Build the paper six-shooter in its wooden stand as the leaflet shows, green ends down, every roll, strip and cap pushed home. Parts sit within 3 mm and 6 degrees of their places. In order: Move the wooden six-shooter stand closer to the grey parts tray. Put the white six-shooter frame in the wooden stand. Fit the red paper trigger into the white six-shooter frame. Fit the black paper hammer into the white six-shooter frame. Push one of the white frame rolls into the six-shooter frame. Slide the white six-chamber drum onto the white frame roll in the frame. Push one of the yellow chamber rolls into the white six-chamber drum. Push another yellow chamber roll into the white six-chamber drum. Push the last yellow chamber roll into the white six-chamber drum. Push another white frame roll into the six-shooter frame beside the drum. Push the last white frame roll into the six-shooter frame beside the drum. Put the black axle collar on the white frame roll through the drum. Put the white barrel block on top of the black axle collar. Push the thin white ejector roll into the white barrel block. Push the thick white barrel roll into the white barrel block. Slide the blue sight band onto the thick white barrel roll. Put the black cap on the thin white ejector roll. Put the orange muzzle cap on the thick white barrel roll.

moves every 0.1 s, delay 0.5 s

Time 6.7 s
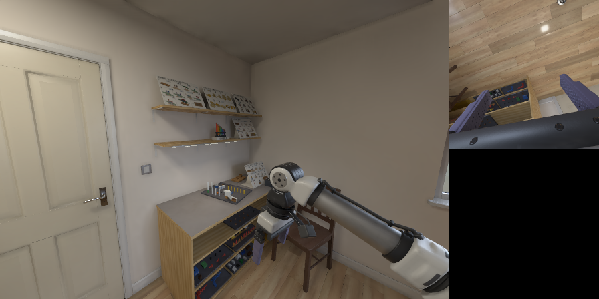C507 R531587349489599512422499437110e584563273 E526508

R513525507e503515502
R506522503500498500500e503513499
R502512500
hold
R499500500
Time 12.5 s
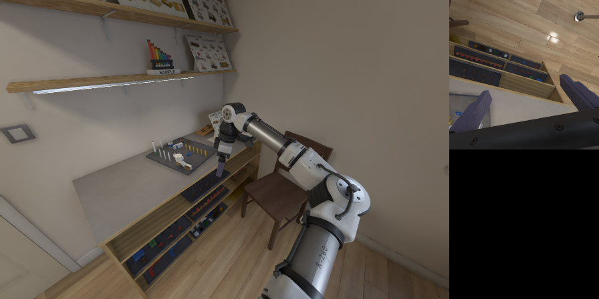C531 R492596377480598502486500401110e558566305 E500531

B569478525
B568479525
B567479524
B565479523
B563479522
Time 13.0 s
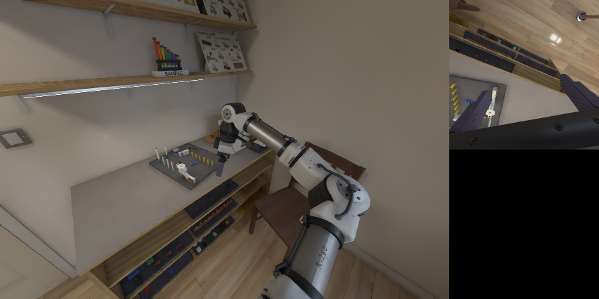C531 R492596377480598502486500401110e558566305 E500531

B561480522
B559481521
B557482521
B555482520
B552483519
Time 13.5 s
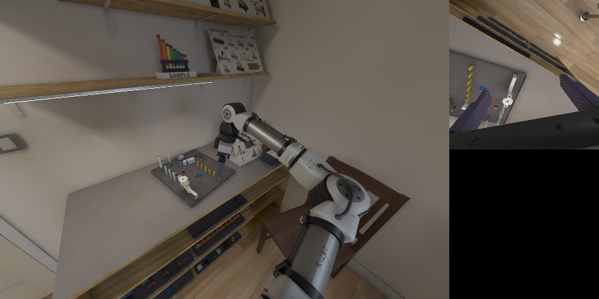C531 R492596377480598502486500401110e558566305 E500531

B549484517
B546485516
B544485516
B541486515
B537488514
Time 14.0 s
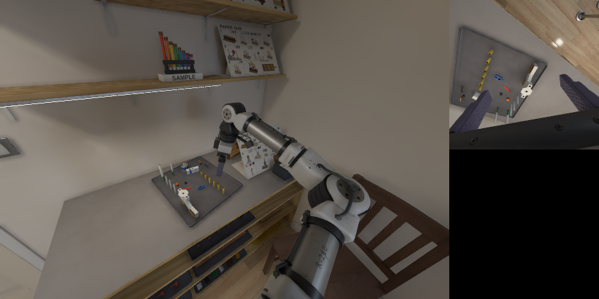C531 R492596377480598502486500401110e558566306 E500531

B534489512
B531490511
B528490510
B524491509
B521493507
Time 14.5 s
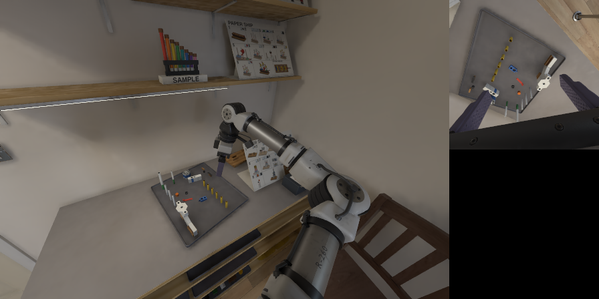C531 R492596377480598502486500401110e558566307 E500531

B517495506
B514496505
B510496504
B506497502
hold
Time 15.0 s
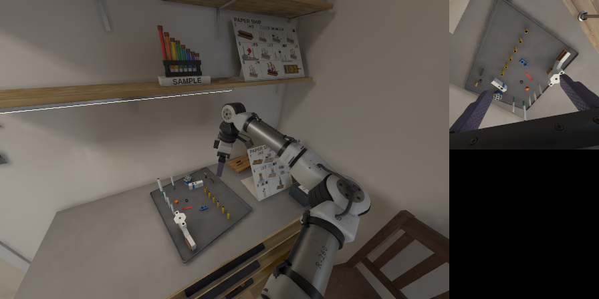C531 R492596377480598502486500401110e558566308 E500531

hold
hold
hold
hold
B503499500
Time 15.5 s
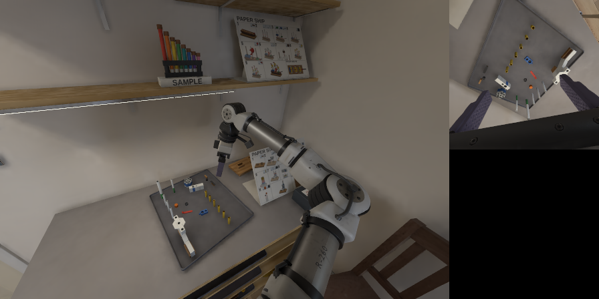C531 R492596377480598502486500401110e558566309 E500531

B513495499
B528489497
B541484496
B549481495
B550480495
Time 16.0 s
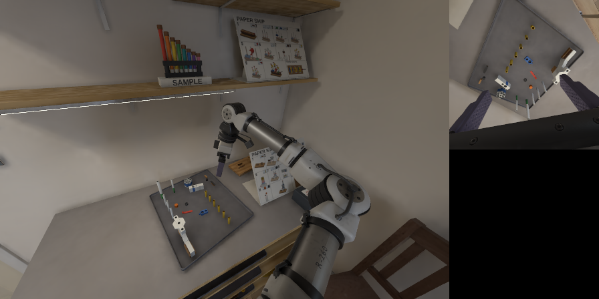C531 R492596377480598502486500401110e558566309 E500531

B545482496
B536486497
B523492498
hold
hold
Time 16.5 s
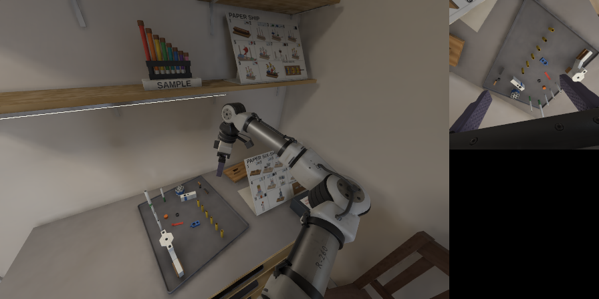C531 R492596377480598502486500401110e557566306 E500531

hold
hold
hold
hold
hold
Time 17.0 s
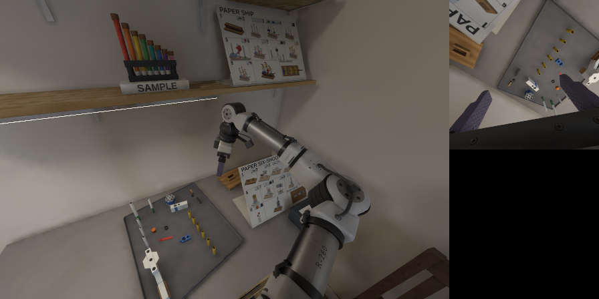C531 R492596377480598502486499401110e558566309 E500531

R504509504499500495460
R508521510499499489460
R511532517498496483460
R514538523498494479460e476496520
R513542528499491478470e472498522
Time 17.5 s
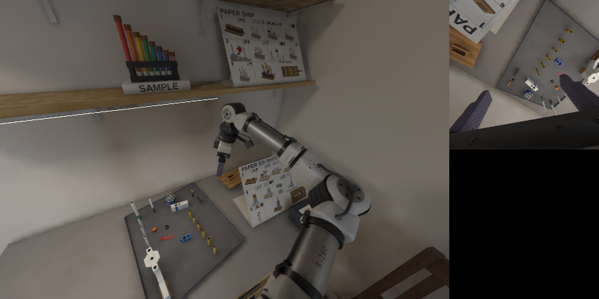C531 R492596377480598502486500401110e559566309 E500531

R511542533500487478500e468501523
R508540537502484480500
R506537540503482482500
R505536542504481482500
R503535545505481483500
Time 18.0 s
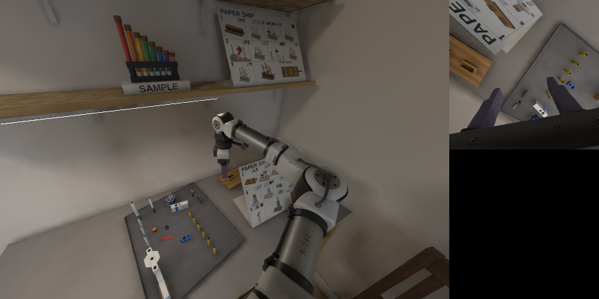C531 R498611385507600499493499400064e552566316 E500531

R502535545506480483500e468513515
R502535543507480484500
R501534541508481485500
R501533538508482487500
R502527530507486490500
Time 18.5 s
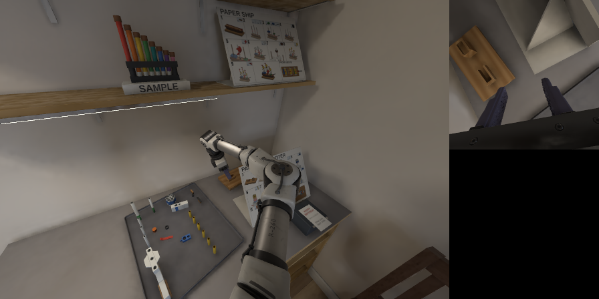C531 R501631406541591510524500403056e534570328 E500531

R504520522506491494500
R507516516504495497500
R511514511
R507508506
hold
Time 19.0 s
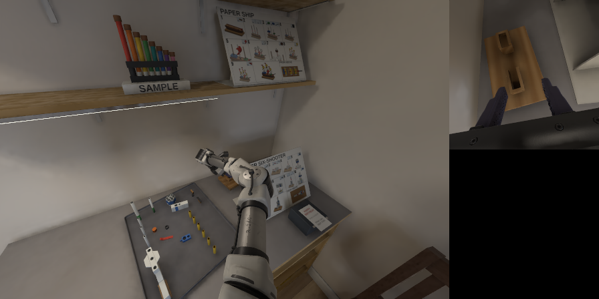C531 R503649428556575536555499416056e519580334 E500531

R500500500
hold
R501502501500500500488
R503507504
R506512508
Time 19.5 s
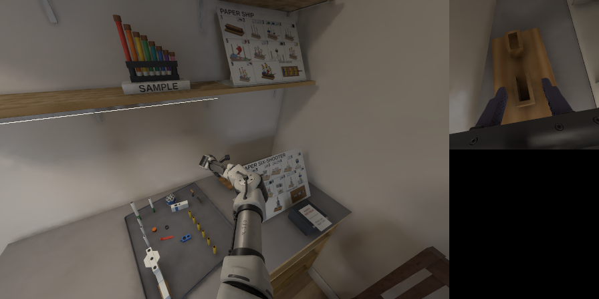C531 R506656434557571542560500420056e516586335 E500531

R509514510
R510514509
R508511508
R506509506
R504505503
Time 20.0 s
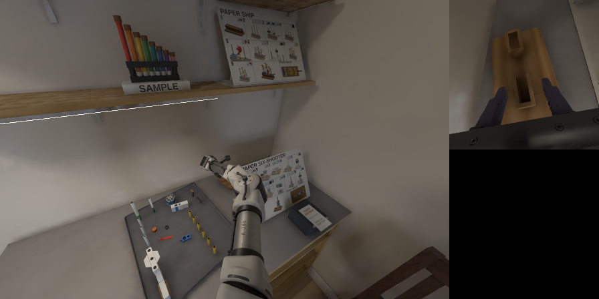C531 R507658435557571542560500420052e516587335 E500531

hold
hold
R500500500500500500460
R500500500500500500460
R500500500500500500460
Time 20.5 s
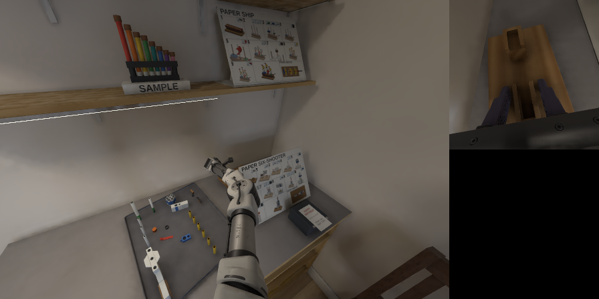C531 R512664439557571542559500420044e511594335 E500531

hold
R500500500500500500465
hold
hold
hold
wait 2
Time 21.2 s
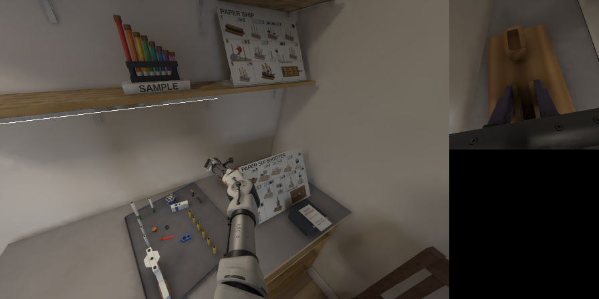C531 R512664439557571542560500420032e511594335 E500531

R500499500
R500497500
R500494500
R500492500e500492501
R500490500
R500488500
R500488499
R499489499
R499488499
hold
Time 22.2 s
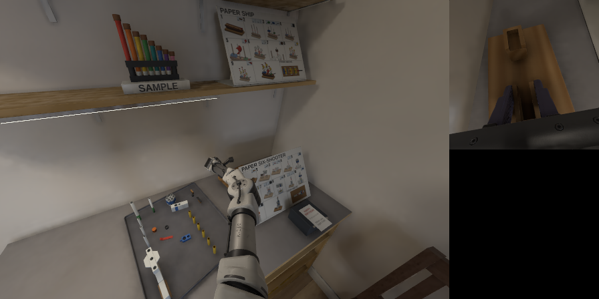C531 R512664439556571542560500420033e511593335 E500531

hold
hold
R499496499
R499496499501500499500
R497496496501499499500
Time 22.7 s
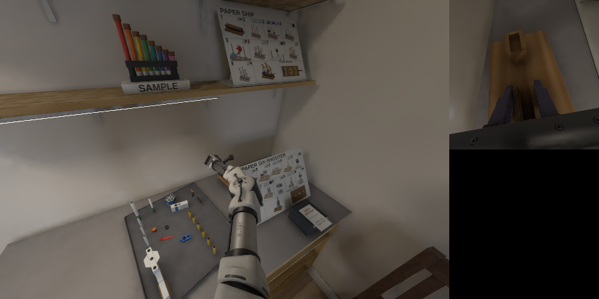C531 R512660439556572542560500420032e512590335 E500531

R494497492501498499500
R491498487500496500500
R487498482500495500500
R485499479500495500500
R485499479500495500500
R485499479500495500500
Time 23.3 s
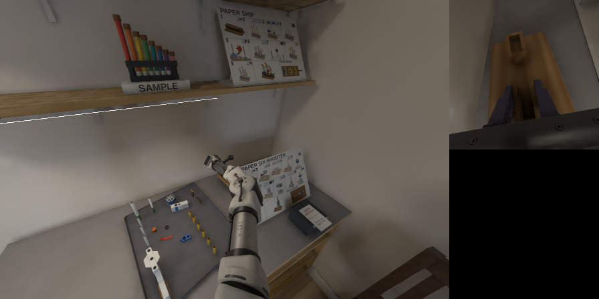C531 R511660439556571543560500420033e513590335 E500531

R485499479500494500500e513489496
R486499480500494500500e511488497
R486498480500495500500
R489501484500496501500
R492500488500497500500
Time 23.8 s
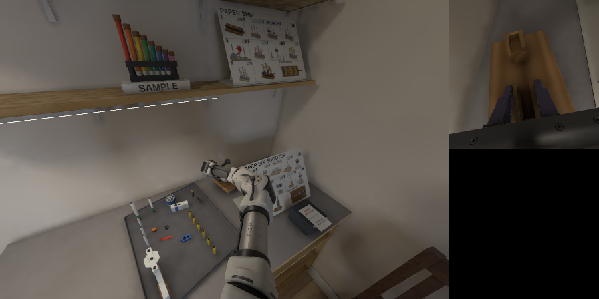C531 R505661430552571548567500426033e522586333 E500531

R494501492
R495503494
R497503496
hold
hold
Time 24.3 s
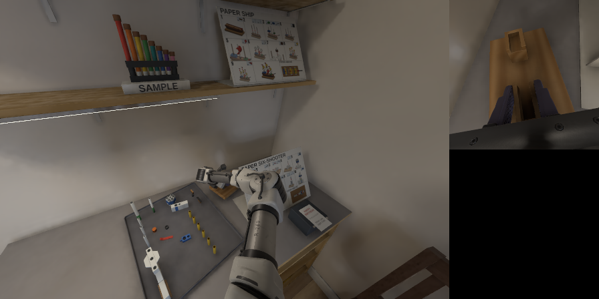C531 R498662420547571552574500433033e528582331 E500531

R498501498
R499503499499499501514
R499503499499499501511
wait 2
R500500499500500500500
R498490496
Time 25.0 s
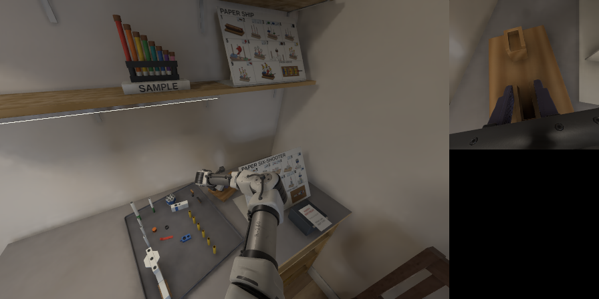C531 R497663418547571553575500434032e528583331 E500531

R496479493
R496479490497501502500
R495487486494502506540
R494498479488504511540
R493505471483506516540e514500494
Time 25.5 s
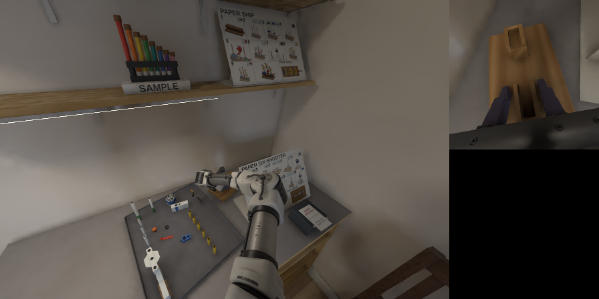C531 R496664418546571553575500434043e528583331 E500531

R490508465479506520540
R489506462478507522540
R489506463479507522527
R490506468482506520500
R492508478487505515500
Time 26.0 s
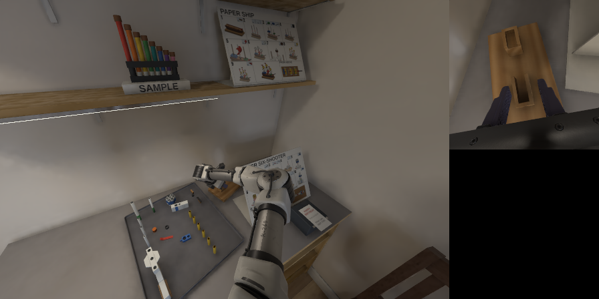C531 R494657411541580544573500432044e533578329 E500531

R495511487491503510500e506513495
R497515493495501505500e502508498
R499516497
R500511500
hold
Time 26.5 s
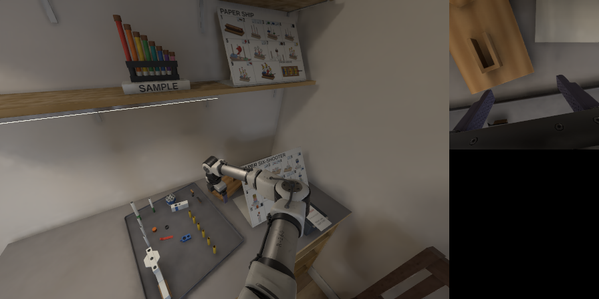C531 R488660392509599508564500423100e544584323 E500531

hold
hold
R500501500
R499504500
R499506500
